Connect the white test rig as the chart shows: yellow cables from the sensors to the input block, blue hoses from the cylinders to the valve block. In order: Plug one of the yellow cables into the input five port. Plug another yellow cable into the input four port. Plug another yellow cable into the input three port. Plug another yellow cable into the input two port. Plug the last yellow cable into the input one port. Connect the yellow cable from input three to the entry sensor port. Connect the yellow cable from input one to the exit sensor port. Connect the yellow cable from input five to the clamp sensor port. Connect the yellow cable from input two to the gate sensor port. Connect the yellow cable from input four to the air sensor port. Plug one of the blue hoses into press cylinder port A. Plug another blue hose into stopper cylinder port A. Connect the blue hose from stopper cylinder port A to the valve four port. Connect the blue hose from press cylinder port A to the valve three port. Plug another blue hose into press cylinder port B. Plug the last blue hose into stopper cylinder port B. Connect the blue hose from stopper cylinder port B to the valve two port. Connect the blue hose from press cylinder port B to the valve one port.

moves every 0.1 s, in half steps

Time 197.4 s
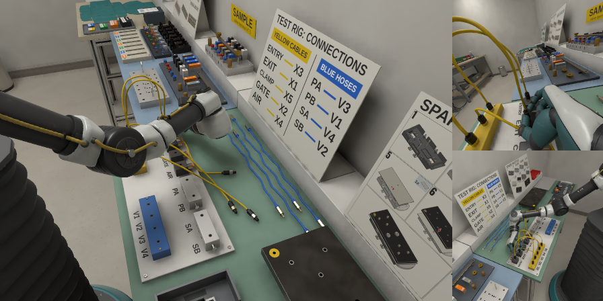C539 R452648455421562502494490599002t521535606i518558608m506545562r490543555l478542551e446599370

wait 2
R498508493t499521487i504480487m500500501r500500501l501500501
R498504496t498511494i502490493m500499505r500499502l501500503
R498498499t497500501i500501499m500498508r500498505l500499505
R499494502t496495500i499506500m500500506r500498506l500498505
R500492503i499506500m500500504l500499503
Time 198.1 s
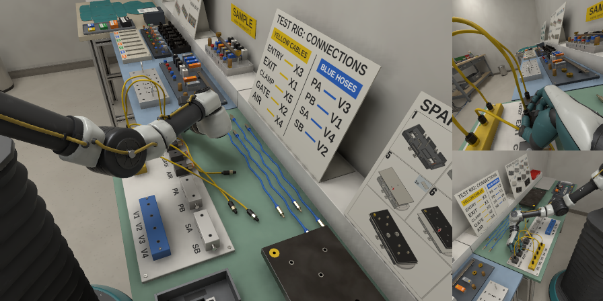C539 R452648455421562501495491599004t519533607i518560607m506543570r490541560l478540555e446599370

R506488502t497495500i499505501m500500502
R528480498t500498500i500501500m500500502r500500502l501500502
R553470491498502496500t501500500m500500502r500500502
R578464472489506482500t501501500m500500502r500500502
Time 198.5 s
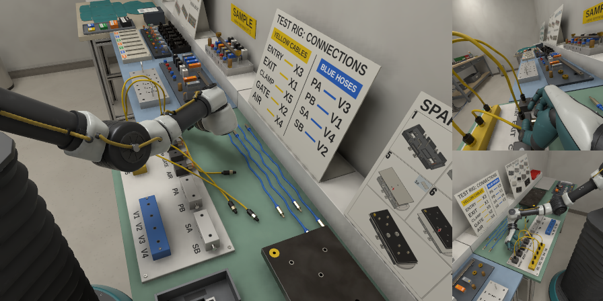C539 R458645455422562501495491599010t517529606i518564608m506543572r490541564l479540558e449596371

R589464453481508467500m500500502r500500502l500500501
R587466428473508461500
R573470410470508458500
R560474395466510454500r500500501l500499501
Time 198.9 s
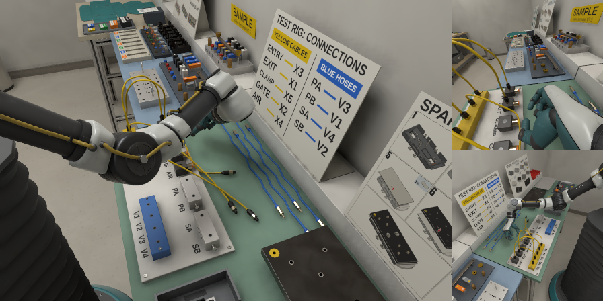C539 R475640443438578494500508600009t518530606i518564608m506543574r490541565l478540559e456597360

R552480389465512448500
R549496389467514447500
R550514395468518448500l501500500
R554520401472522444500
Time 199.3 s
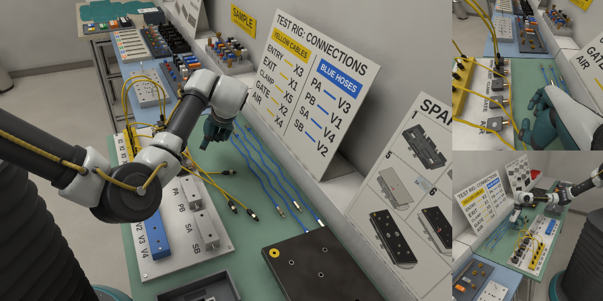C539 R487640421467592480517527595009t518530606i518564608m506543574r490541566l478539560e459598340

R559516408476526439500
R571504419483526437500
R580496424485528439500
R581504419486532440500
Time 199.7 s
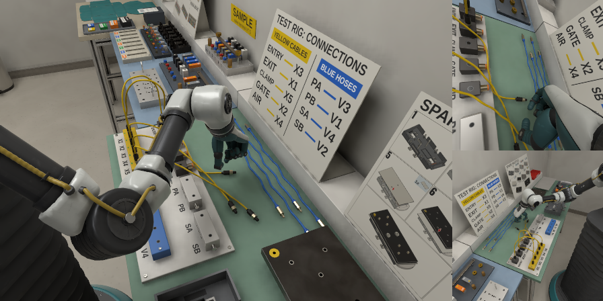C539 R502642404501595470545526585009t518530606i518564608m506543574r490541566l479539560e457598325

R571518413483534443500
R558522413486532446500
R546518420489526448500
R528518434493520457500
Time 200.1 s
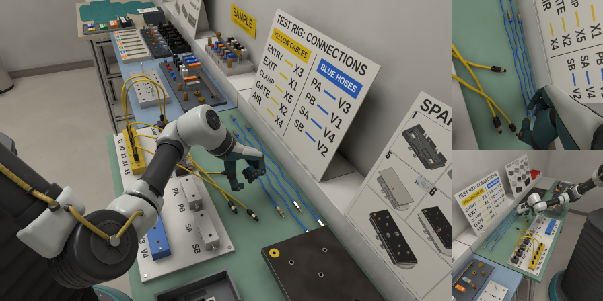C539 R516645387527587460569512572009t518530606i518564608m506543574r490541566l479539560e453600316

R512520447495514466500
R502518462497510476500
R497514473496504483500
R496508489
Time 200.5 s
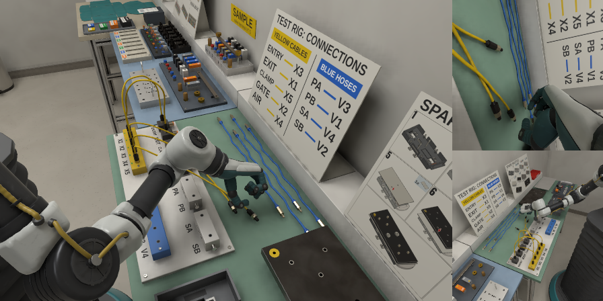C539 R518648378539581455575500566009t518530606i518564608m506543574r490541566l479539560e447603311

hold
hold
hold
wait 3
R499498502500502500500
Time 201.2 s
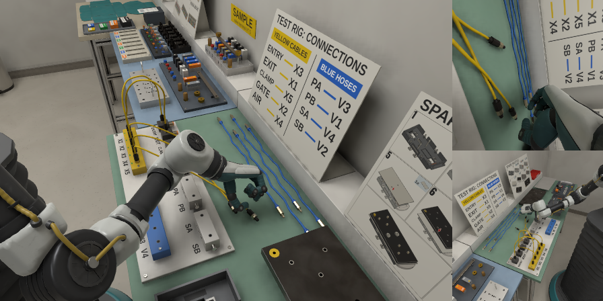C539 R518649378540580455575500566009t518530606i518564608m506543574r490541566l479539560e446603311

hold
hold
hold
R499510502503510500500
